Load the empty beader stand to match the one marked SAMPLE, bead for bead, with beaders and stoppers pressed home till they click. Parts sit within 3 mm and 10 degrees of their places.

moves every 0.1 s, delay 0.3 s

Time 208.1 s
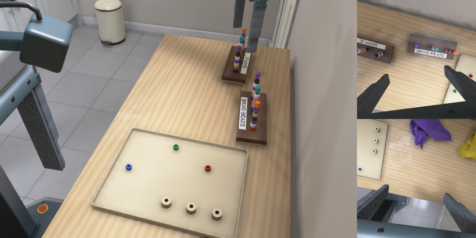C543 R461574295499600500481500402128e403533238 L547604448500600501511501401128e481553499

hold
hold
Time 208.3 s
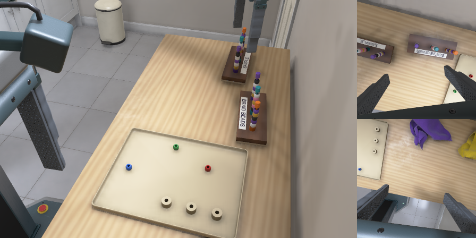C543 R461574295499600500481500402128e403533238 L547604448500600501511501401128e481553499

done
